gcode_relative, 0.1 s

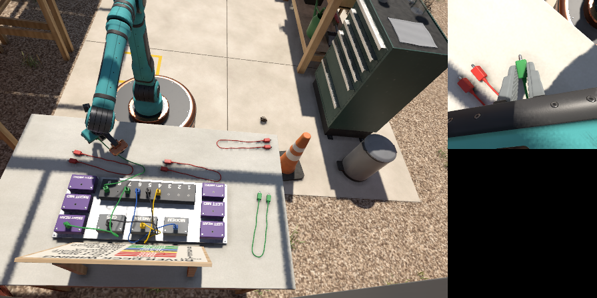R 584 -31 890, -22 -39 -89, -87 49 0, 16. Camera 1151 457 1889, -53 4 -85, -15 98 14

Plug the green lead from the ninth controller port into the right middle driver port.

G91 G1 X17.6 Y5.3 Z18.5 A3.4 B-2.2 C-1.7 S0.0
